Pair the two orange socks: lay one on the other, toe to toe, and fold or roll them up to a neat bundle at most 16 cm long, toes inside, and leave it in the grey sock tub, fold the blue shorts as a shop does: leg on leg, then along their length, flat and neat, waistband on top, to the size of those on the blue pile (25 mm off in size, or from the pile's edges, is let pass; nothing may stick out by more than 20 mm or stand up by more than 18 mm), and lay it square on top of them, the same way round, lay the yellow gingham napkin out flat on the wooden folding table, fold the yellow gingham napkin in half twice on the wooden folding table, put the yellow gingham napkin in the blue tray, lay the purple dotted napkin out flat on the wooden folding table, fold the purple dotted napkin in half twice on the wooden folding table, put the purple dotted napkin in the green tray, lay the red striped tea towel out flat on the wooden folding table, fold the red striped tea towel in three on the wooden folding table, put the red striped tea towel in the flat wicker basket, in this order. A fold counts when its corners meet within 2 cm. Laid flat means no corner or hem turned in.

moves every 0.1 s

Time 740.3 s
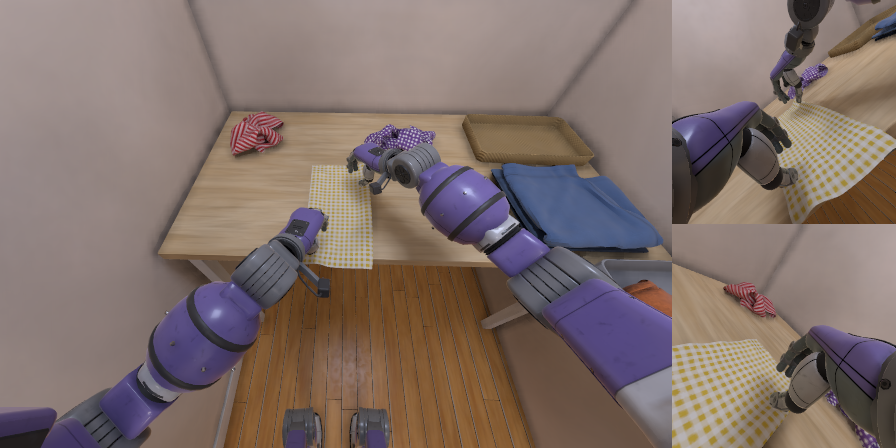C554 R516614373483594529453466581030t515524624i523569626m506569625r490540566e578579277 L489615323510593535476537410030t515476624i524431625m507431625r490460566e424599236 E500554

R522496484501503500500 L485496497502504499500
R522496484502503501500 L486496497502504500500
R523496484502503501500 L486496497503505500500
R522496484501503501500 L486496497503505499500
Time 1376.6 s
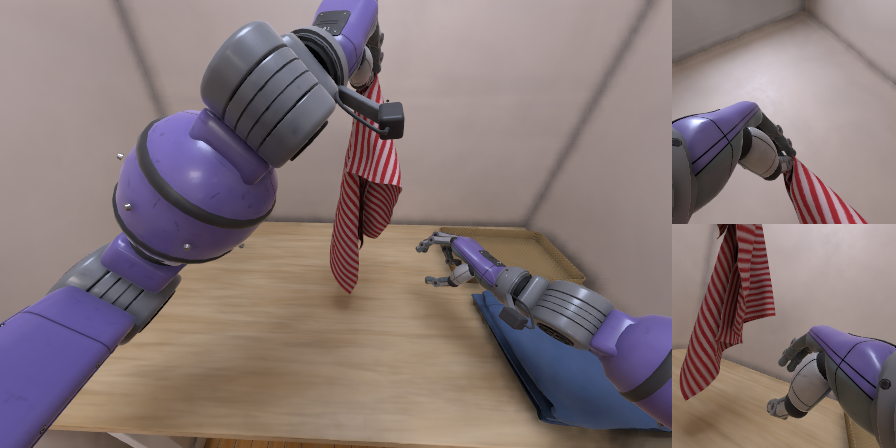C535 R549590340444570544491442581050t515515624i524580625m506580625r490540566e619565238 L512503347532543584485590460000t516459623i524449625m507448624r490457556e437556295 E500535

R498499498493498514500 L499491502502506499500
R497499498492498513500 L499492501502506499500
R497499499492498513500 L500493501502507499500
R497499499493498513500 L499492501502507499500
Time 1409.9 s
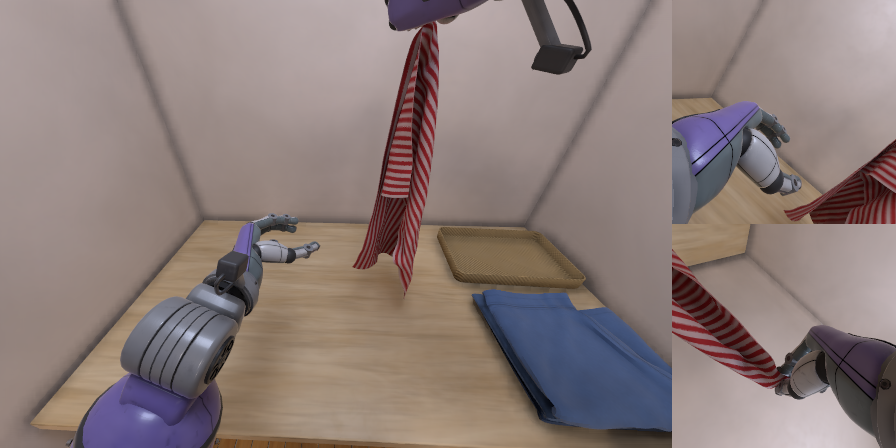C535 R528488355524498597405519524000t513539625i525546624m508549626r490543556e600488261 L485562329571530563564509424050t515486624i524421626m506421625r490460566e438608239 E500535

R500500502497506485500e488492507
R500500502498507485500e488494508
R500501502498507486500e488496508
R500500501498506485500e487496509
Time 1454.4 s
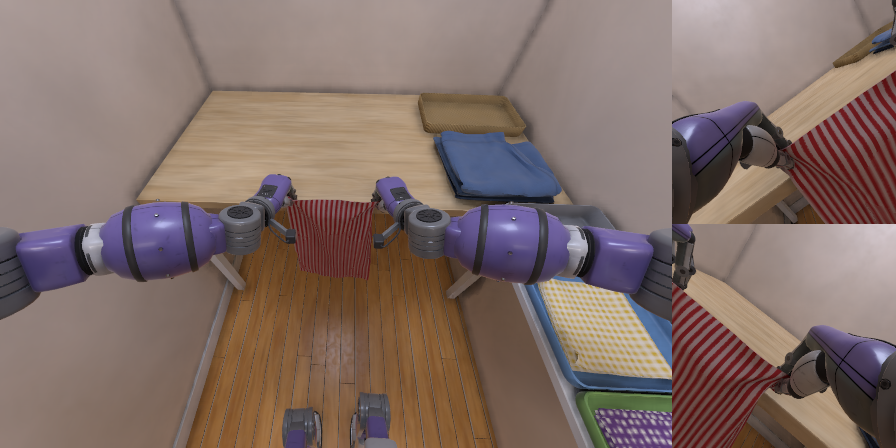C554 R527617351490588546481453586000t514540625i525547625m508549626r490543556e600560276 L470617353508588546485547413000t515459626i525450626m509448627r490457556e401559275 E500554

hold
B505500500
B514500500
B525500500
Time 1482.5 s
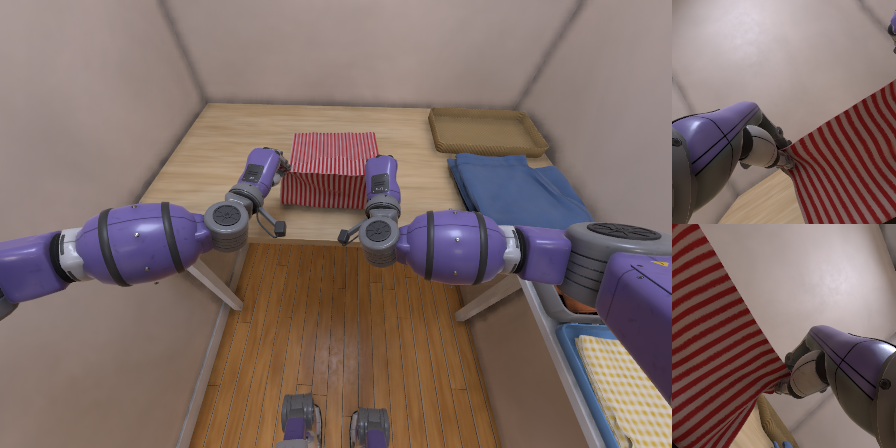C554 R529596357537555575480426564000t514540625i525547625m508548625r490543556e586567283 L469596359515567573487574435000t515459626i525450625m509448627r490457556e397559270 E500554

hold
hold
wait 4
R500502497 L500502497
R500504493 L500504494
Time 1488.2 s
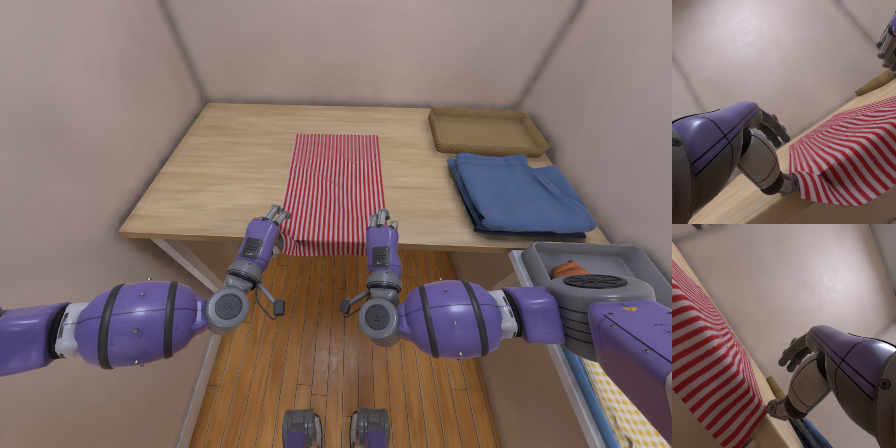C554 R530617329537555575480426564050t515514624i524580625m506579625r490540566e586579271 L468617330515567573487574435051t515486624i524421626m507420626r490460566e395569257 E500554

hold
hold
hold
hold
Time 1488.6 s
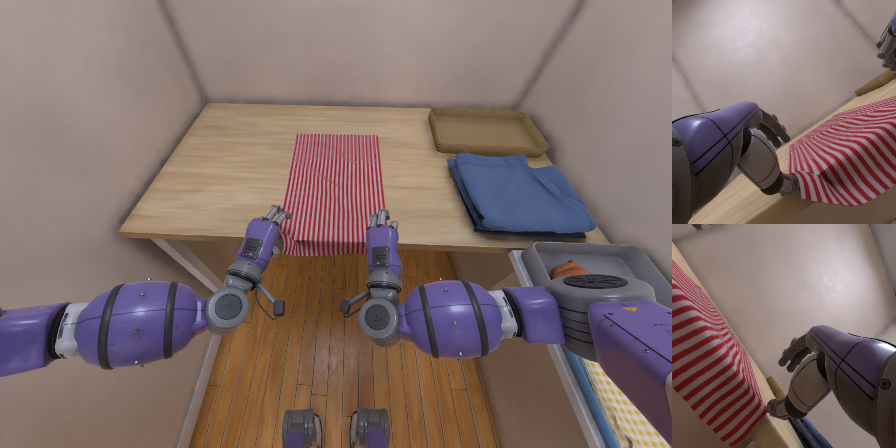C554 R530617329537555575480426564050t515514624i524580625m506579625r490540566e586579271 L468617330515567573487574435051t515486624i524421626m507420626r490460566e395569257 E500554

hold
hold
hold
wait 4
R501500498500499501500 L498500498
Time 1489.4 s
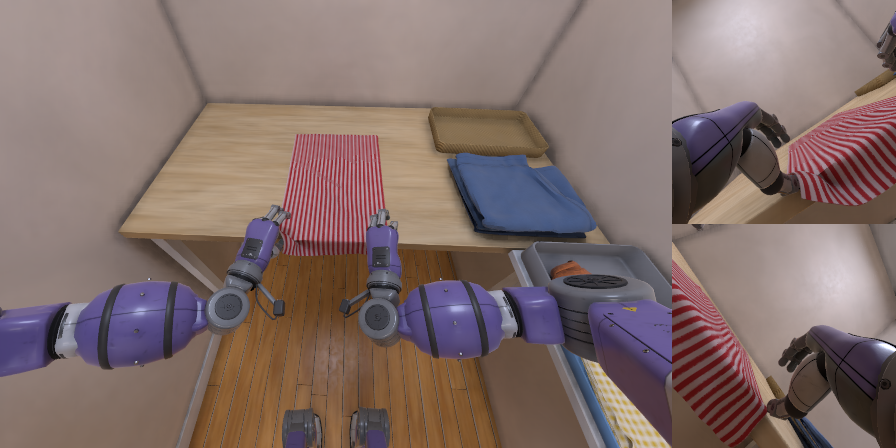C554 R530617329537555575480426564050t515514624i524580625m506579625r490540566e586579271 L468617330515567573487574435051t515486624i524421626m507420626r490460566e395569257 E500554

R503500496499498502500 L496500497
R504500495499497503500 L493500494
R505500494499496503500 L492501493
R506500492499496503500 L491501492
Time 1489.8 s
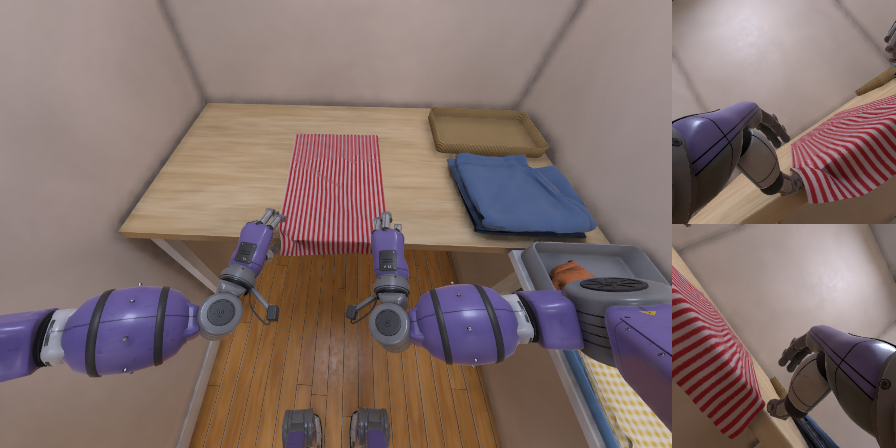C554 R531617327531557576480426564050t515514624i524580625m506579625r490540566e590578269 L465618328515567573487574435051t515486624i524421626m507420626r490460566e393568255 E500554

R506500493499496504500 L491501492
R505501493498494505500 L492502493500501500500
R505502494497492506500 L494503494499501500500
R505504494495491507500 L495504494499501501500
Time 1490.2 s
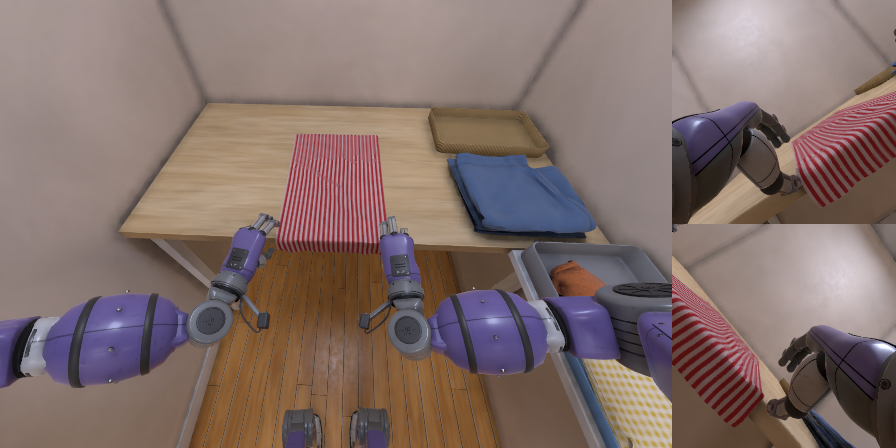C554 R533618324519562576479427565050t515514624i524580625m506579625r490540566e597575266 L462619325516567572486574434051t515486624i524421626m507420626r490460566e390566252 E500554

R504505495494490507500 L497505494499501501500
R504506495494490507500e518484495 L498505494499501500500
R504505495494490508500e517483495 L498505495498501500500
R505505496494490508500e517483493 L498505495498502500500
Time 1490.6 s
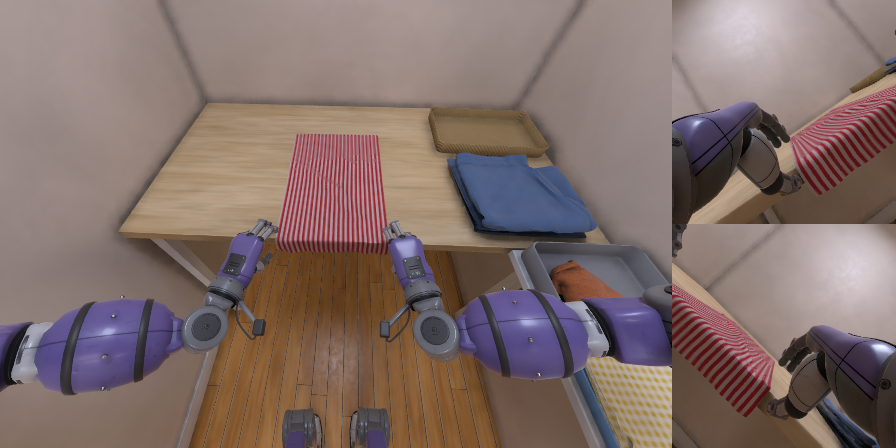C554 R534621321500570572477430568050t515514624i524580625m506579625r490540566e604568264 L461621322517569570484572433051t515486624i524421626m507420626r490460566e390565251 E500554

R505505496494489508500e516484492 L498505495
R504505496495489508500e514485492 L498505495499501501500
R504505496495490508500 L498505495499501501500
R504504497495492506500 L498504496499501500500
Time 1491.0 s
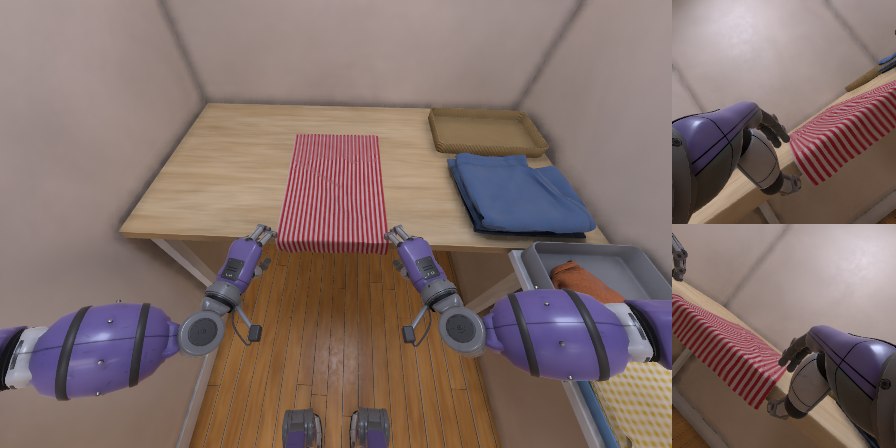C554 R535623319482574564475433570050t515514624i524580625m506579625r490540566e610562260 L460623320517570569483571432051t515486624i524421626m507420626r490460566e389565250 E500554

R502504498496494504500 L498503497499501500500
R501502499
L500501499
hold
hold
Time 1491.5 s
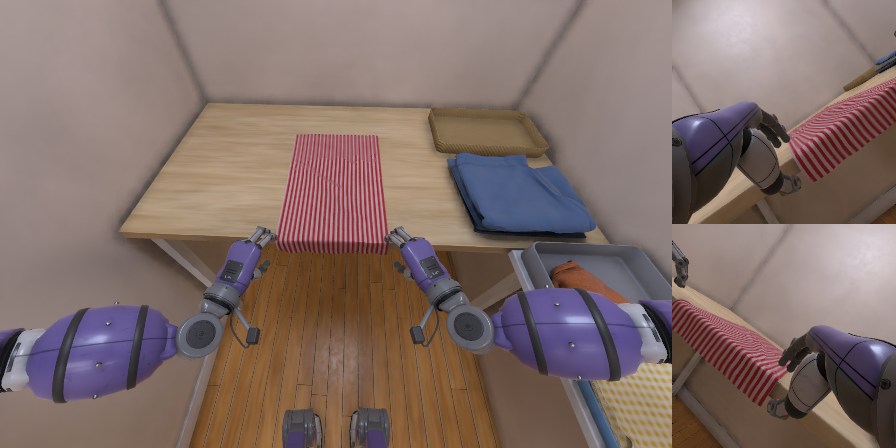C554 R535624319477575562474434571050t515514624i524580625m506579625r490540566e612560259 L460624319518571569482571432051t515486624i524421626m507420626r490460566e389565249 E500554

hold
hold
hold
R499500500
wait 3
R499492501499501500500 L502493502499500500500
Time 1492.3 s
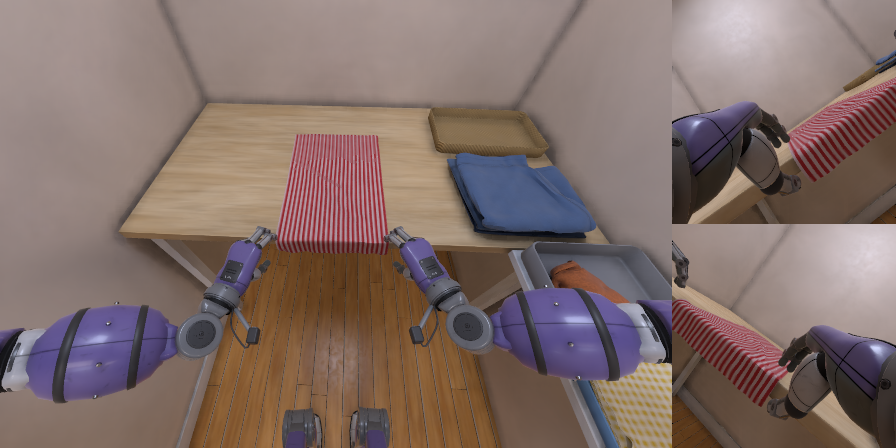C554 R535624319477575562474434571050t515514624i524580625m506579625r490540566e612560259 L460624319518571569482571432051t515486624i524421626m507420626r490460566e389565249 E500554

R498484503499502500500 L504485504498499500500
R497478506499503500500 L506478507497499501500e496489507
R495475510498503500500 L507474511496499501500
R494476517498504499500 L508476517495499501500
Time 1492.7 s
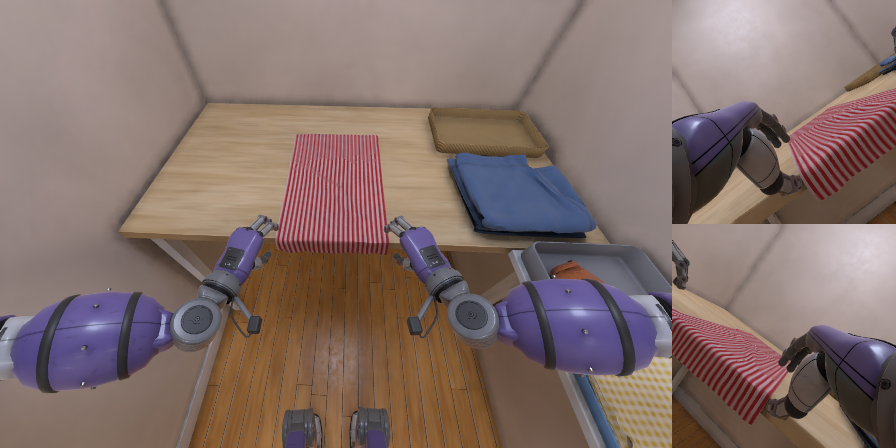C554 R534615321480577561476436573050t515514624i524580625m506579625r490540566e613557260 L462615322516574566483568429051t515486624i524421626m507420626r490460566e387561252 E500554

R495480522497504499500e495491515 L508481523494498502500
R494484528496504499500e493491519 L509484528494498502500
R494487531496503499500e491493520 L509487531495499501500
R494491532497503499500e490494520 L507491532495499501500
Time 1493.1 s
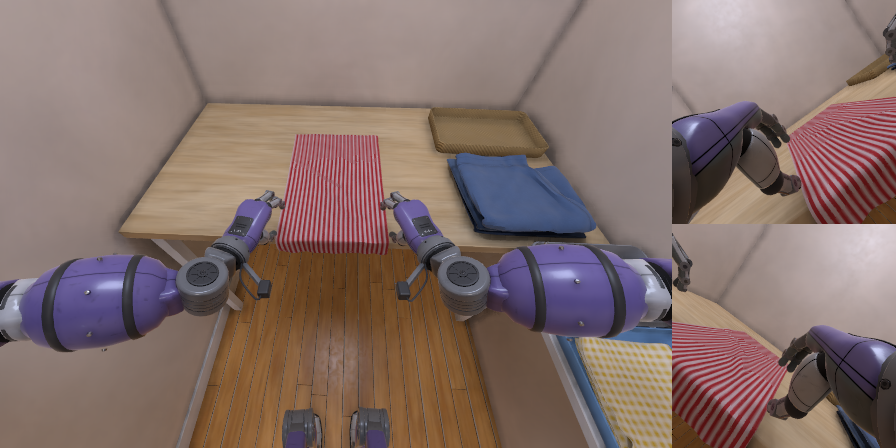C554 R531608332484580558480440577050t515514624i524580625m506579625r490540566e611553267 L466609333513579560483561423051t515486624i524421626m507420626r490460566e389558259 E500554

R494492533497503499500 L507492533495498501500
R495495533496503499500 L506495532496498501500
R496499534496502499500 L505499534496499501500e514497522
R496501535497502499500 L505501535497499501500e515496522
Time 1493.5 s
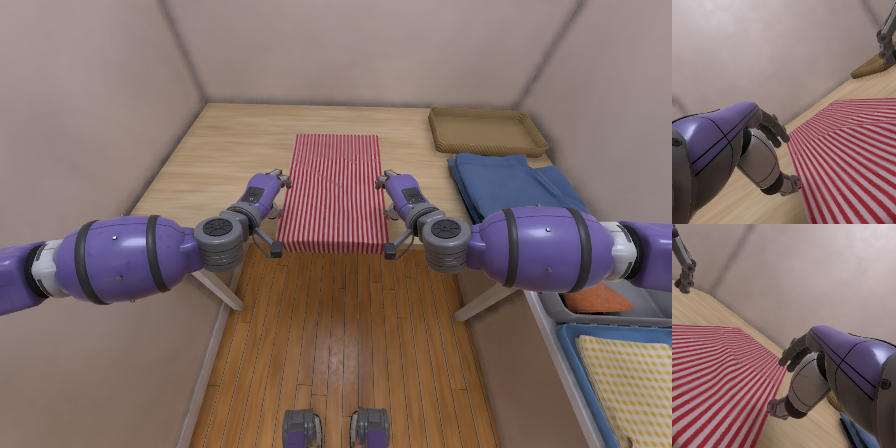C554 R529607347487583554482445581050t515514624i524580625m506579625r490540566e605552275 L468607347511583554484555418051t515486624i524421626m507420626r490460566e395557268 E500554

R496503535497502499500 L505502535497499501500e516498521
R496503534497502499500 L505503535497498500500e517499520
R496503532497502499500 L504503532497498500500e516498519
R497502527 L503502527498499500500
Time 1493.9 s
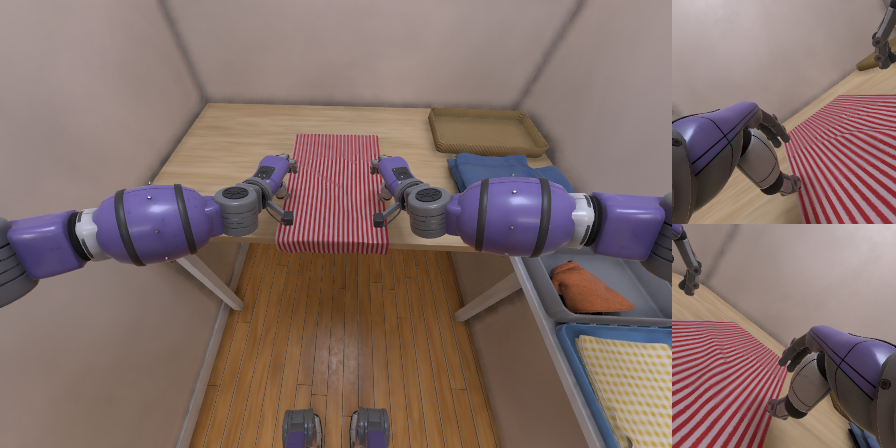C554 R527608361490586550483449584050t515514624i524580625m506579625r490540566e598551283 L470608362509586551485551416051t515486624i524421626m507420626r490460566e402556277 E500554

R498501519499501500500 L502502519498500501500
R499500510 L501500510
L500500503500499500500
hold
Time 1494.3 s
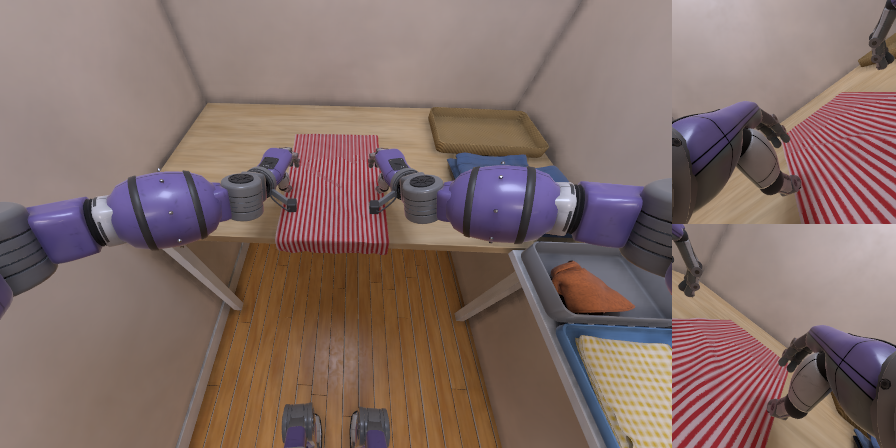C554 R527608366491586549484450585050t515514624i524580625m506579625r490540566e595551285 L471609367508587549485550415051t515486624i524421626m507420626r490460566e405556280 E500554

hold
B501500500
B506500500
B517500500
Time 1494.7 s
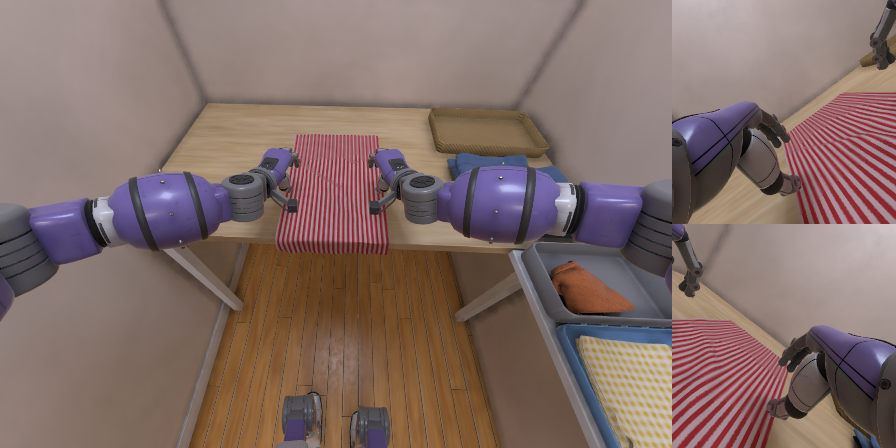C554 R527608367491586550484449585050t515514624i524580625m506579625r490540566e595551286 L471609367508586550486550415051t515486624i524421626m507420626r490460566e405556281 E500554

B530500500
R500503503499500500500 B541501499
R500502503 B551501499
B558500499
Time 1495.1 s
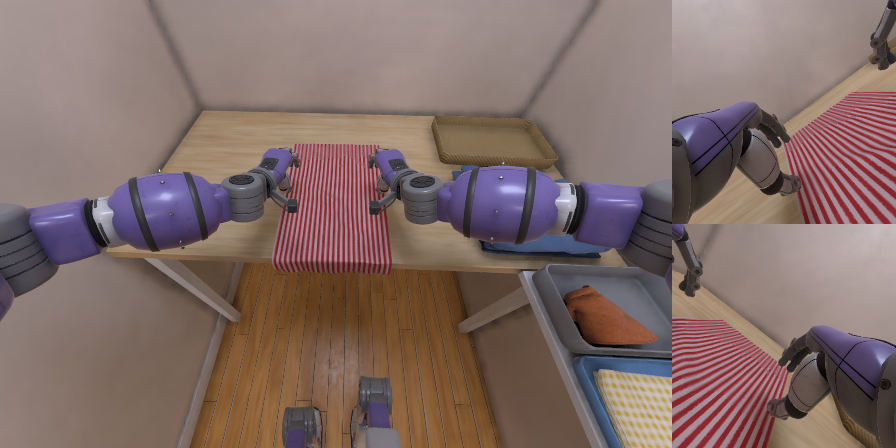C554 R527608366491587549484450585050t515514624i524580625m506579625r490540566e595551286 L471609367508587549486550415051t515486624i524421626m507420626r490460566e405556280 E500554

B562500500
B565501500
B564501499
B563501499
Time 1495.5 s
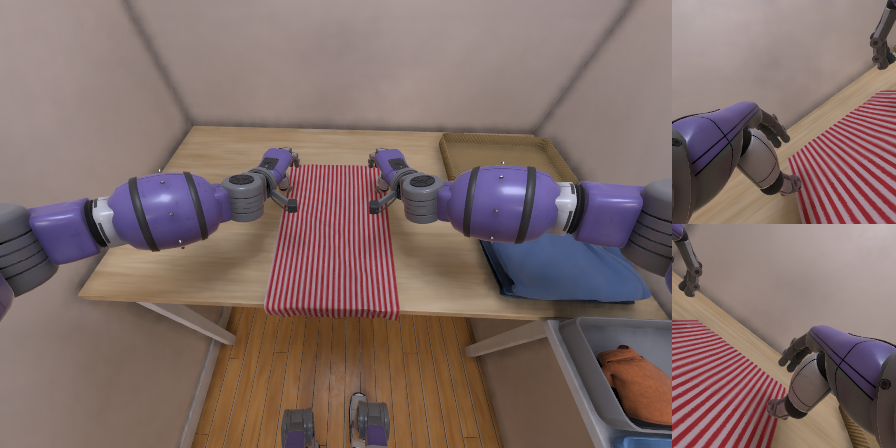C554 R527608366491587549484450585050t515514624i524580625m506579625r490540566e595550285 L471609367508587549486550415051t515486624i524421626m507420626r490460566e405556280 E500554

B557500499
B549500500
B541500500
B530501500
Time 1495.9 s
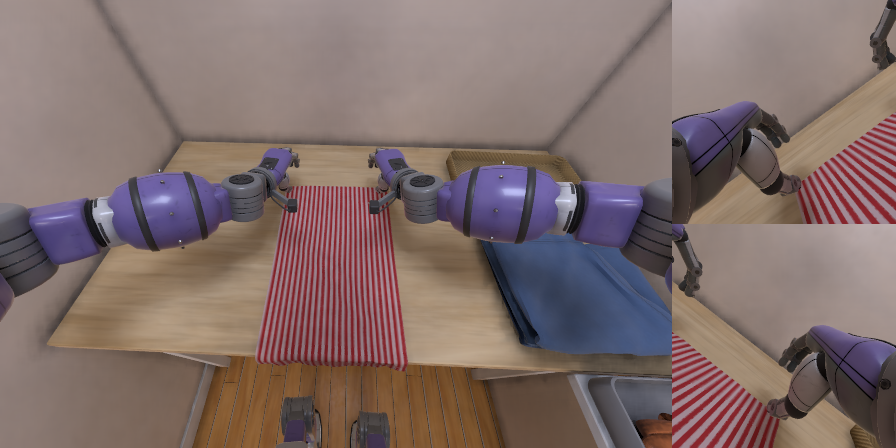C554 R527608366491587549484450585050t515514624i524580625m506579625r490540566e595550285 L470609367508587549486550414051t515486624i524421626m507420626r490460566e405556279 E500554

B517501500
B506500500
hold
hold
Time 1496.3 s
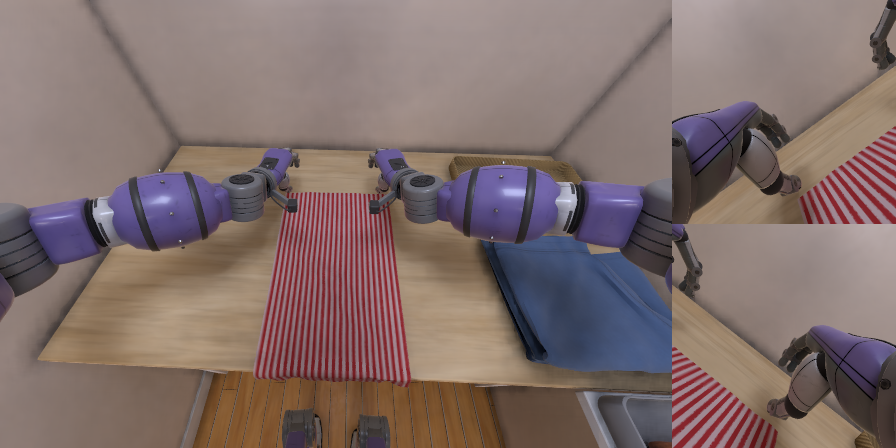C554 R527608366491587549484450585050t515514624i524580625m506579625r490540566e595550285 L471609367508587549486550415051t515486624i524421626m507420626r490460566e405556280 E500554

hold
hold
hold
hold
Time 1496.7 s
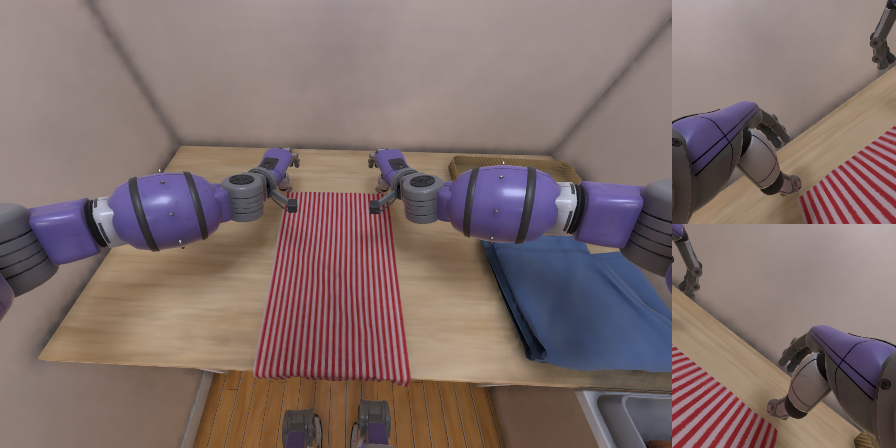C554 R527608366491587549484450585050t515514624i524580625m506579625r490540566e595550285 L471609367508587549486550415051t515486624i524421626m507420626r490460566e405556280 E500554

R501507501 L501507501
R501515502 L501515503
R501519503 L502518504
R501517503 L502517504
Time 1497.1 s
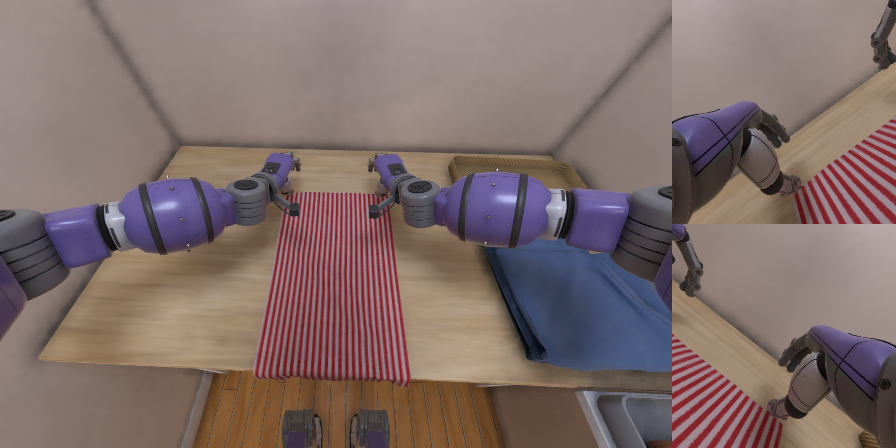C554 R527613367491587549484450585050t515514624i524580625m506579625r490540566e594554285 L471614368508587549486550415051t515486624i524421626m507420626r490460566e407559280 E500554

R502515502 L501514503
R501511501 L500511502
R500508501 L501508501
R500507502 L501506501
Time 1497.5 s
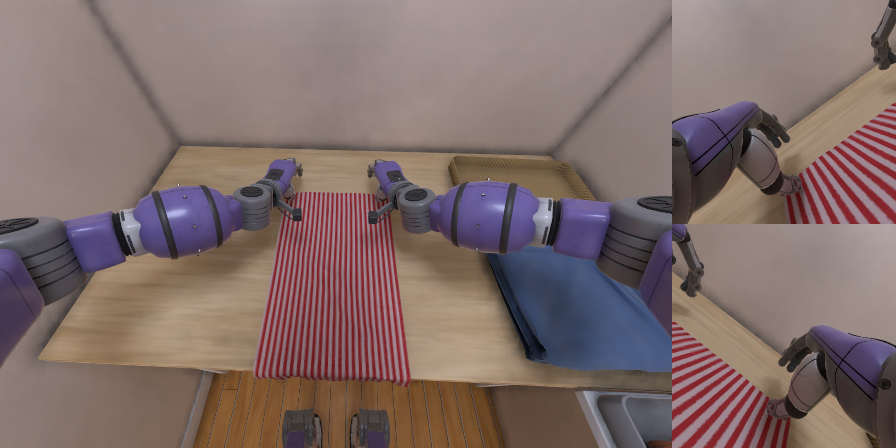C554 R528619368491587549484450585050t515514624i524580625m506579625r490540566e592557285 L471619369508587549486550415051t515486624i524421626m507420626r490460566e409562280 E500554

R501507501e497501502 L500506502
R501506501 L499506502
R501505501 L500504501
Rt500498501 Lt499501501
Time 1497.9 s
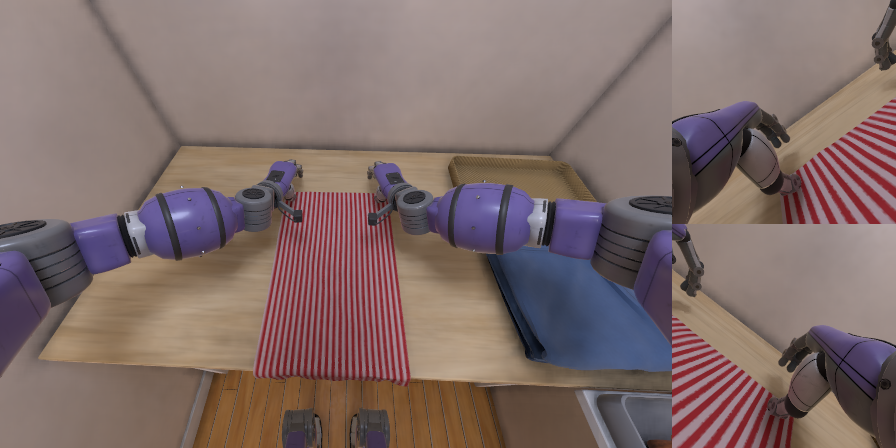C554 R528620369491586549484450585047t515517624i524580625m506579625r490540566e591557285 L471620370508587549486550415049t515484624i524421626m507420626r490460566e410563280 E500554

hold
Rt500495501
hold
Rt499494500 Lt500503500
R501503502t499493500 L499504502t500504500
R501503505 L499503506
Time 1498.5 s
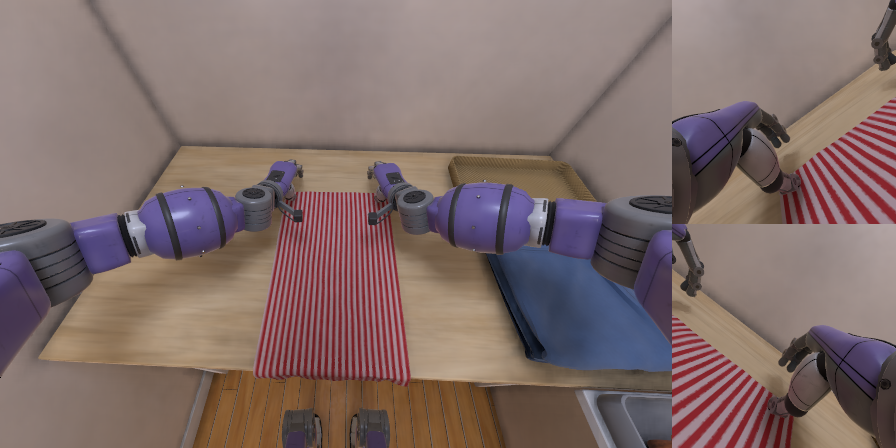C554 R528620369491587549484450585047t515517624i524580625m506579625r490540566e591557285 L471620370508587549486550414049t515484624i524421626m507420626r490460566e410563280 E500554

R501503508t499493500 L500503509e505498505
R501504509t499493501 L500504510t499504501
R501504509 L500504510
R501504510 L499504510t500504500
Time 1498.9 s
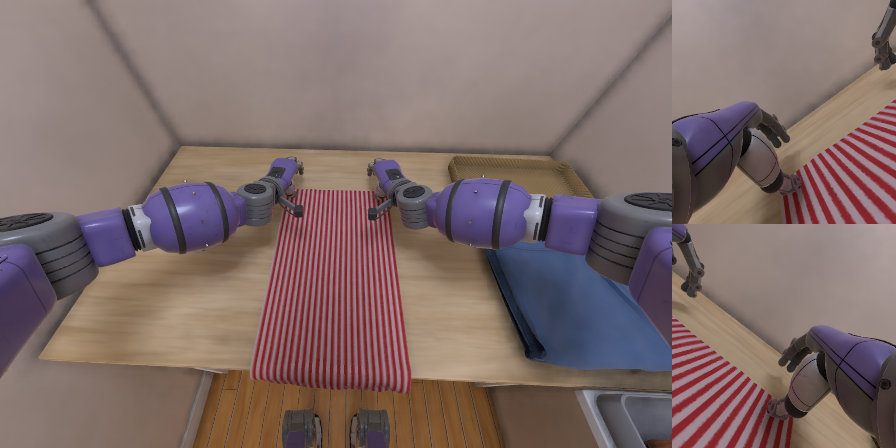C554 R528620372491587549484450585050t515514625i524580625m506579625r490540566e590557287 L472620374508587549486550414050t515485625i524421626m507420626r490460566e412562283 E500554

R501505511 L500505510
R501505510 L500505510
R501505510 L500504510
R501505510 L499504511
